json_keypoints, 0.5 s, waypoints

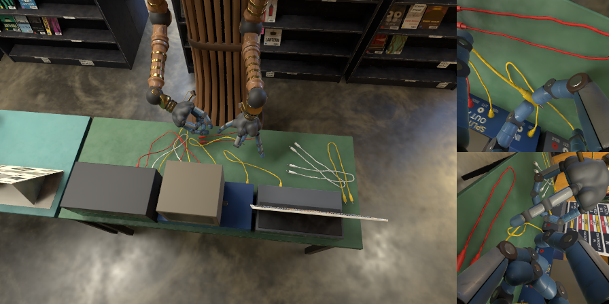R 483 -4 930, 31 86 -40, 87 -9 49, 0, tips 0 17 152, 17 0 179, 0 -24 111, -17 0 179. L 518 155 875, 27 -20 -94, -86 38 -33, 5, tips 0 13 161, 120 0 176, 0 -12 161, -123 0 175. Base. Camera 1105 190 2061, -41 -7 -91, -10 99 -3
{"right": {"points": [446.3, -107.4, 977.4, 474.7, -3.0, 924.6, 492.1, -4.7, 934.4], "thumb": [0.0, 17.0, 151.8], "index": [17.4, -0.1, 178.6], "middle": [-0.1, -24.3, 111.1], "ring": [-17.1, 0.0, 179.1]}, "left": {"points": [485.5, 179.5, 988.1, 507.5, 160.0, 871.1, 529.0, 150.5, 879.4], "thumb": [0.0, 12.7, 161.2], "index": [120.3, 0.0, 175.8], "middle": [-0.1, -11.8, 160.8], "ring": [-122.7, -0.2, 174.9]}, "base": [0.0, 0.0, 0.000]}

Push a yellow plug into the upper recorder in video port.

{"right": {"points": [454.9, -79.3, 963.9, 483.5, 24.9, 910.9, 500.9, 23.2, 920.7], "thumb": [0.0, 18.6, 153.4], "index": [17.3, -0.2, 178.6], "middle": [-0.1, -25.7, 113.1], "ring": [-17.8, 0.7, 179.3]}, "left": {"points": [488.3, 175.7, 984.2, 524.7, 139.3, 875.3, 538.2, 128.4, 885.3], "thumb": [0.0, 6.8, 157.0], "index": [120.2, 0.0, 175.9], "middle": [-0.1, -2.8, 154.4], "ring": [-128.7, -0.2, 170.6]}}
